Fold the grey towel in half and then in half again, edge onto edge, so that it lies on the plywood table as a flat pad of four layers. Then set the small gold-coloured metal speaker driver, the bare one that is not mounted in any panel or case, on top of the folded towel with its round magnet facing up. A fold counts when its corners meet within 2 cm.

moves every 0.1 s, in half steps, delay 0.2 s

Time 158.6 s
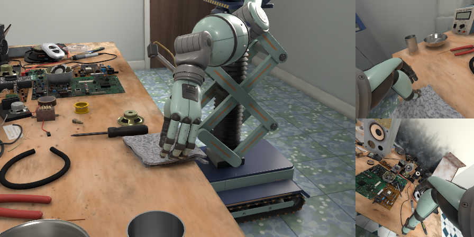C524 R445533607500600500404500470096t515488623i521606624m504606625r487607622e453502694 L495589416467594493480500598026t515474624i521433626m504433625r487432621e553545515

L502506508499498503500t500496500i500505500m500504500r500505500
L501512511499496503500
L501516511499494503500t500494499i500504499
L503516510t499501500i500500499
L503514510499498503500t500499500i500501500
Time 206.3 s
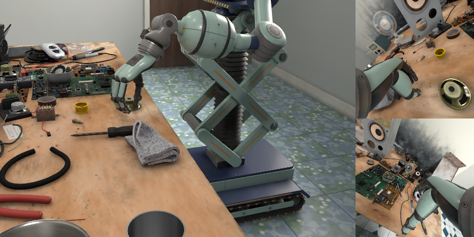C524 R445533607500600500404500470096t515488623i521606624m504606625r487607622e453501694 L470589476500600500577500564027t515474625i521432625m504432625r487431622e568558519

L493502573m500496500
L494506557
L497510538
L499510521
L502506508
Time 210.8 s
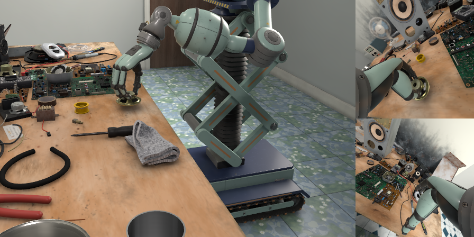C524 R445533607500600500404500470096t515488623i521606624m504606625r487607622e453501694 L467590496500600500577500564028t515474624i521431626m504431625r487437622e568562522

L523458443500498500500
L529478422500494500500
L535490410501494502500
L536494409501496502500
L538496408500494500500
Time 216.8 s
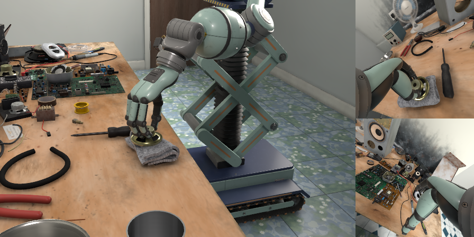C524 R445533607500600500404500470096t515488623i521606624m504606625r487607622e453501694 L484588435500600500570500572028t514474624i521431625m504431625r487437622e557546515

hold
L506500504t501490498i500508498m501503499
Lt500499500i500501500m500501500
Lt500501500i500499500m500499500r500499500
hold
Li500499500m500499500r500498500
Lt500500499i500499500m500498500r500498500
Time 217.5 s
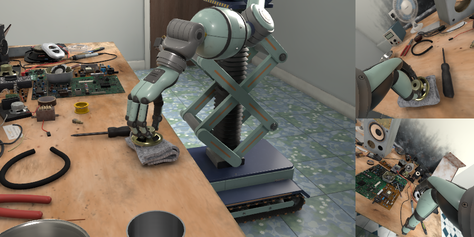C524 R445533607500600500404500470096t515488623i521606624m504606625r487607622e453501694 L485588435500600500570500572031t514476625i521430626m504430625r487437622e557546515

Lt500504500i500495500m500495500r500495500
Lt501509500i500492500m500492500r500489500
Lt501509500r500489500
Lt501505500r500491500
hold
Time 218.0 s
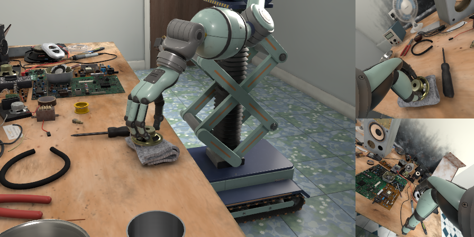C524 R445533607500600500404500470096t515488623i521606624m504606625r487607622e453501694 L485588435500600500570500572040t514480624i521425626m504425625r487430622e557546515

hold
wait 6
L505492504
L505480504
L505466504
L502452504
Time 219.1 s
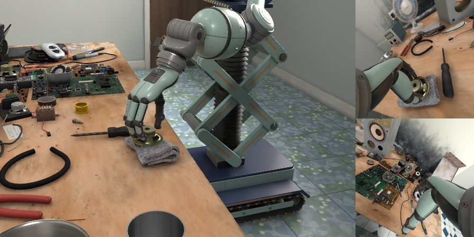C524 R445533607500600500404500470096t515488623i521606624m504606625r487607622e453501694 L484588435500600500570500572049t515485624i521421626m504422625r487421622e557546515

L496444502499502503500
L486440498497504504500
L471442497495506503500
L454446494493508504500
L450454494493510504500
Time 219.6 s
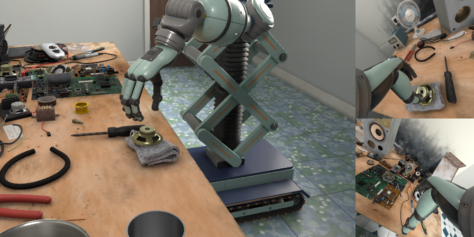C524 R445533607500600500404500470096t515488623i521606624m504606625r487607622e453501694 L482575434499600499571502571049t515485624i521421626m504422625r487421622e555541513

L458462497493508504500
L473474500493506504500
L493488504
hold
R503498501
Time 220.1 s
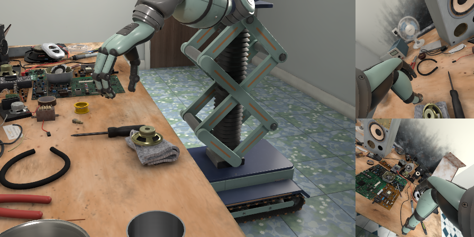C524 R445533607500600500404500470096t515488623i521606624m504606625r487607622e453501694 L470563432496600493576508565049t515485624i521421626m504422625r487421622e542531514

hold
hold
hold
hold
hold
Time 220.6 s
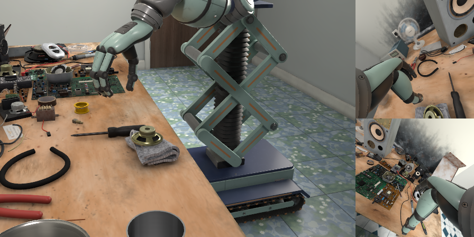C524 R445533607500600500404500470096t515488623i521606624m504606625r487607622e453501694 L470563432495600492576509565049t515485624i521421626m504422625r487421622e542531514

hold
hold
hold
hold
hold
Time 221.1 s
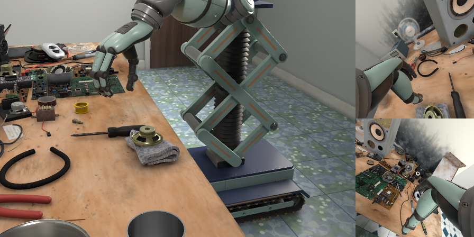C524 R445533607500600500404500470096t515488623i521606624m504606625r487607622e453501694 L470563432495600492576509565049t515485624i521421626m504422625r487421622e542531514

done
